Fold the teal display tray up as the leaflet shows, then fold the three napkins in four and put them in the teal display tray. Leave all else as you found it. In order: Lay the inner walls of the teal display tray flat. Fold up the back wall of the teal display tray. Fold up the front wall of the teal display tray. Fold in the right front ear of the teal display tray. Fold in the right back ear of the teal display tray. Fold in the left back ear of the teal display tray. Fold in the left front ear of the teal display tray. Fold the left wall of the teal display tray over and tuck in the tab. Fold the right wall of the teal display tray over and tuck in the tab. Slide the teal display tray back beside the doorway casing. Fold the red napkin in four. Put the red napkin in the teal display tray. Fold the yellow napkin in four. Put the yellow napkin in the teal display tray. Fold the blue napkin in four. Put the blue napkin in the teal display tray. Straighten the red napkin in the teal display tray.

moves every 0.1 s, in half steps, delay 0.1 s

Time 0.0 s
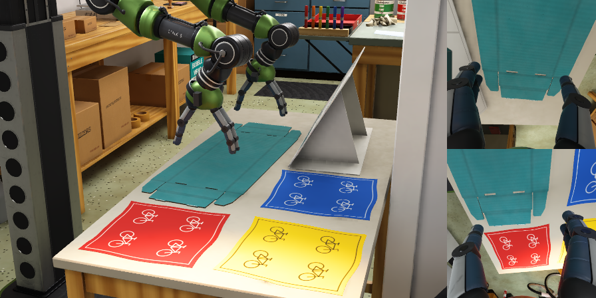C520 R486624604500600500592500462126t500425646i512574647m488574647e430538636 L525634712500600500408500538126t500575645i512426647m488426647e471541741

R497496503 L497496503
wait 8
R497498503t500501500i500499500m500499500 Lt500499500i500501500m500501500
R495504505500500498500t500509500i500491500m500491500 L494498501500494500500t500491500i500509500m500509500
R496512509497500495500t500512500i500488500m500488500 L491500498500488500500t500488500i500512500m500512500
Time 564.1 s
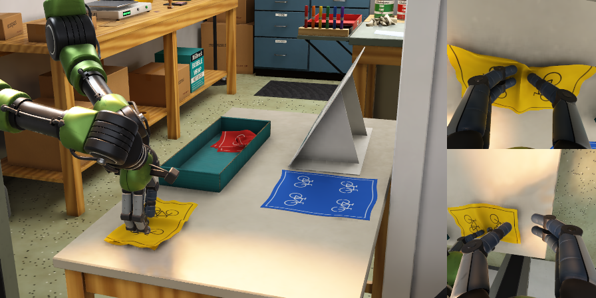C520 R458637529506598520471521406032t500475645i512524646m488524647e373567536 L452654569500600499529501596014t500517645i512486647m488485647e407563621

Lt500496500i500505500m500505500
Lt500496500i500505500m500505500
Lt500496500i500505500m500505500
Lt500496500i500505500m500505500
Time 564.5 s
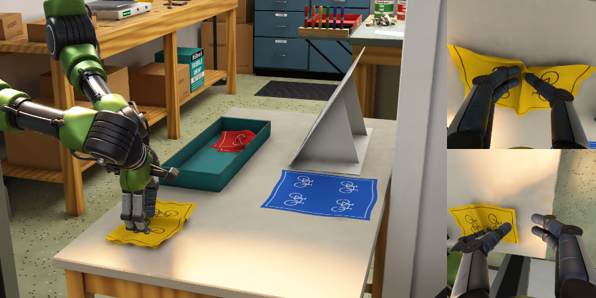C520 R458637529506598520471521406032t500475645i512524646m488524647e373567536 L452654569500600499529501596006t500514645i512490647m488490647e407563621

Lt500496500i500506500m500506500
Lt500495500i500506500m500506500
Lt500499500i500507499m500507499
Lt500496498i500504498m500504498
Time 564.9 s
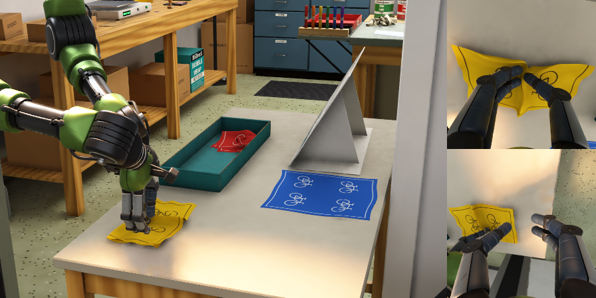C520 R458637529506598520471521406032t500475645i512524646m488524647e373566536 L452654569500600499529501596001t500512646i512494648m488494648e407563621

Lt500492497i500507497m500507497
Lt500489496i500508497m500508496
Li500507497
hold
hold
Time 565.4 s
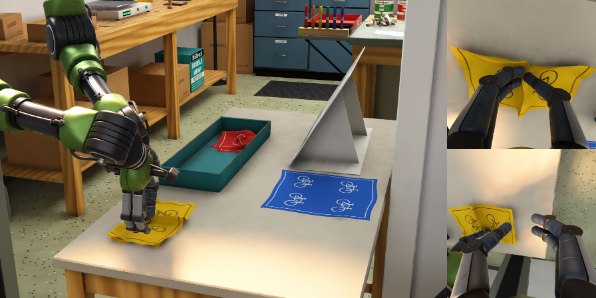C520 R458637529506598520471521406032t500475645i512524646m488524647e373566536 L452654569500600499529501596000t500512646i512497646m488495647e407563621

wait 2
L499500504492500501500
L497496505486500501500
R500500510 L497494507480500502500
R501500518498500500500 L497494507476500500500
R505502526496500501500 L499496508472498503500
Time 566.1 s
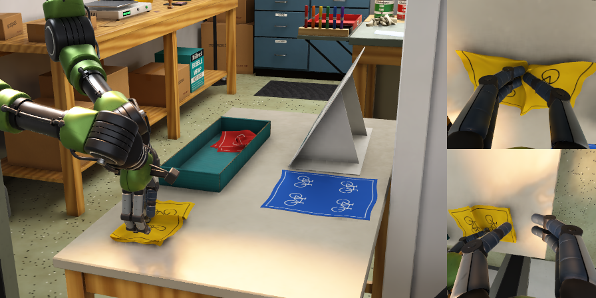C520 R458637530506598520471521406032t500475645i512524646m488524647e373567537 L451654569499600491529509595000t500510646i512497646m488496647e404565627

R505502526 L499496508472498503500
R507504525496500501500 L499496506472498503500
R505504526496500501500 L499498504472498501500
R505502528496500501500 L499498504472498501500
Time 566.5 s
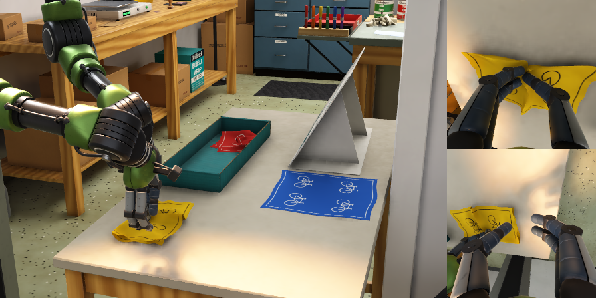C520 R459638534505598518471519406032t500475645i512524646m488524647e372567537 L451653570498597477528523593000t500510646i512497646m488496647e401567634

R505500528 L499498504472498503500
R505502528496500501500 L499496504472498503500
R505504526 L499496506472498503500
R507504525496500501500 L499498506472498501500
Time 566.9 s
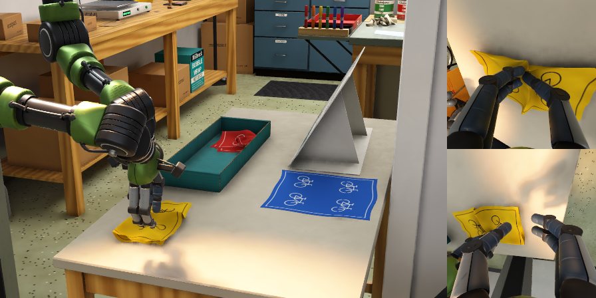C520 R460638539504599515471516406032t500475645i512524646m488524647e372567539 L451652570497591459526540588000t500510645i512497646m488496647e397568642

R507504525496500501500 L499498504472498501500
R508504533494500501500
R509506539492500501500
R510508543492500501500 L498498502496500501500
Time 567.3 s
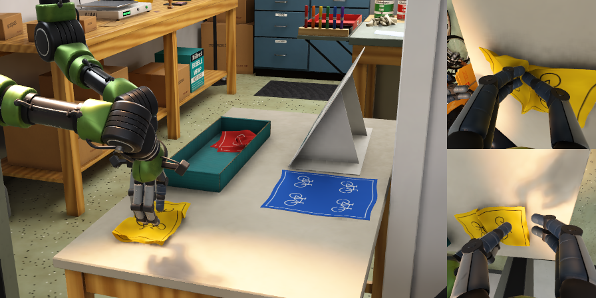C520 R461639542504599513471514405032t500475645i512524646m488524647e373567540 L451652570496585447525552582000t500510645i512497646m488496647e394569646

R510508543492500501500
R510508543492500501500 L500500500
R510508543492500501500
R510508543492500501500
